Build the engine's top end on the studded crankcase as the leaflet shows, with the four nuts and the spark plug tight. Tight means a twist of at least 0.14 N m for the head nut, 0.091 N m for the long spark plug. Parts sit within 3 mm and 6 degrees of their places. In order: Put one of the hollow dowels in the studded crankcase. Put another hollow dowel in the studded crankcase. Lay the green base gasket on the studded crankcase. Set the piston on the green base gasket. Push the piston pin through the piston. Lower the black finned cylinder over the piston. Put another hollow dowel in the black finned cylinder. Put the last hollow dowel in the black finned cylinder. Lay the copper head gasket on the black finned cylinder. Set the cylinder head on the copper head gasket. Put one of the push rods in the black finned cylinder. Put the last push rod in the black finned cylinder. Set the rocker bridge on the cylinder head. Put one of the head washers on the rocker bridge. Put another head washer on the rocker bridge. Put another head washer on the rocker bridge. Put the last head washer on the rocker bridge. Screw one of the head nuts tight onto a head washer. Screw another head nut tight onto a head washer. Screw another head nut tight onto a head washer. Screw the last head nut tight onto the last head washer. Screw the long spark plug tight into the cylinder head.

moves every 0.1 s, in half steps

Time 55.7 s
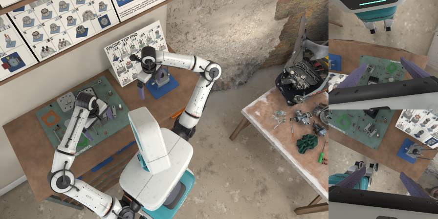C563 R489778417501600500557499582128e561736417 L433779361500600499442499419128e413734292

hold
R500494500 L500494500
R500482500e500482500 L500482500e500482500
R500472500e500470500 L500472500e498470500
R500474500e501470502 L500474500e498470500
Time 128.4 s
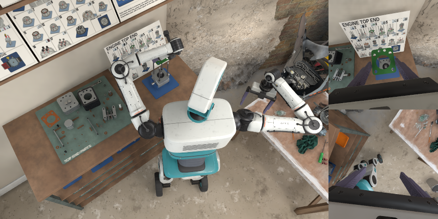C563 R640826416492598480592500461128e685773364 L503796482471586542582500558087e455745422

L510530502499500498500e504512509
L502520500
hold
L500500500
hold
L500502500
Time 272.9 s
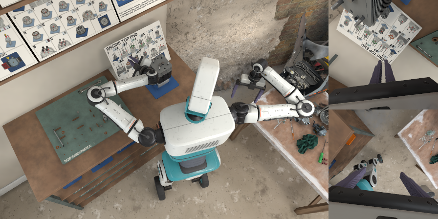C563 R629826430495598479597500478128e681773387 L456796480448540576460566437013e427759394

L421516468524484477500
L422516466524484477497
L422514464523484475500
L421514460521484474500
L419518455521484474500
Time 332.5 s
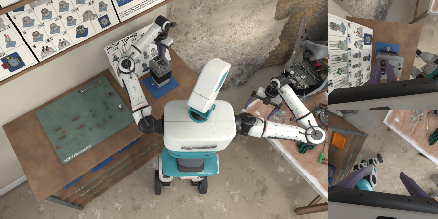C563 R645826407490598481588500453128e685773352 L504807494501600500577499437016e461755435

hold
L500500500500500500515
L500498500500500500509
hold
L500494500
L500480500
L500468500
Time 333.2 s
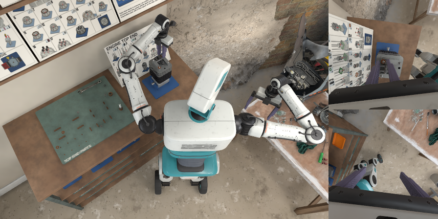C563 R645826407490598481588500453128e685773352 L504804494501600500577499437025e461754435

L500476500
hold
hold
hold
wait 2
L490484491500498500500
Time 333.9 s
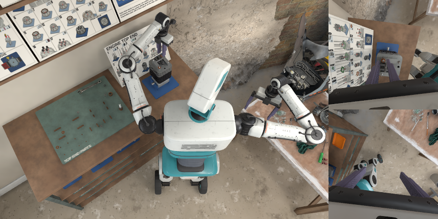C563 R645826407490598481588500453128e685773352 L504801494501600500577499437025e462753435

L472470479502496500500
L449488458504490501500
L428516441506486500500
L416530433506484500500
L416528431506484500500
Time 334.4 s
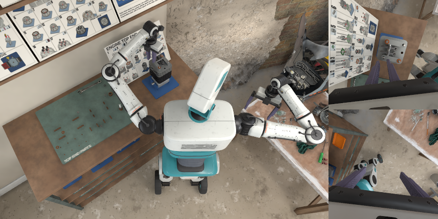C563 R645826407490598481588500453128e685773352 L487803481501600505584503446025e443754424

L419528430504484501500
L421532430504482501505
L420536432504482501500
L420534432503484503500
L420534432503484503500
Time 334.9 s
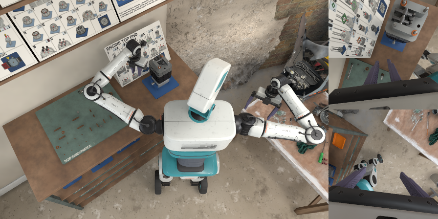C563 R645826407490598481588500453128e685773352 L465811462498599511591506460030e422763402

L420534432503482503497
L416534433501482502500
L413534435500482502500
L413536437500482502500
L413536437499482504500
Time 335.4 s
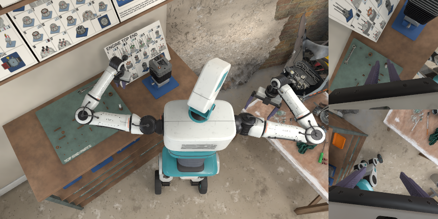C563 R645826407490598481588500453128e685773352 L441821444495599513597508476027e412777376

L411532434499482504500
L411530436500482502500e505550415
L410532440498482501500e509548424
L409532444496482501500
L410530446496482501500e514520437
